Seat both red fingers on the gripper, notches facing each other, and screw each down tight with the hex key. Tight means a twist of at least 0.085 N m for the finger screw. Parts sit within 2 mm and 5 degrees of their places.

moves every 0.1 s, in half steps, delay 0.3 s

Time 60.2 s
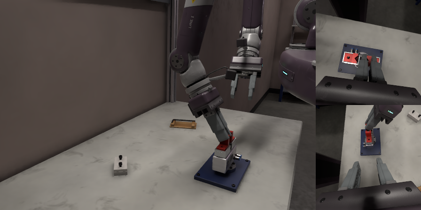C517 R565551435476579444408500540041e585436464 L544569399546585472449500414010e538456397

L502500500500500500510
L500500500500500500509
L500498498
L502482498
L502464498
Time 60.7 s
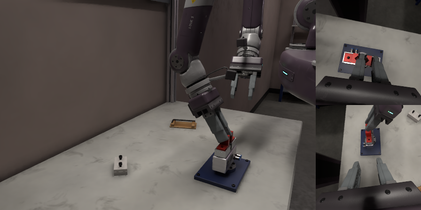C517 R565551435476579444408500540041e585436464 L544569399546584472449500414020e538457397

L490450498504500506500
L472444500508502514505
L436460501512502518500
L396486503514500522500
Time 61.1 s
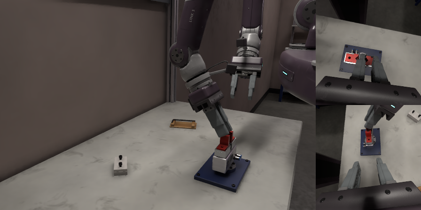C517 R565551435476579444408500540041e585436464 L544565399546585472449500414019e539453396

L376508501512500522500
L374522501510500520505
L376530501510500518500
L378534501510500520500
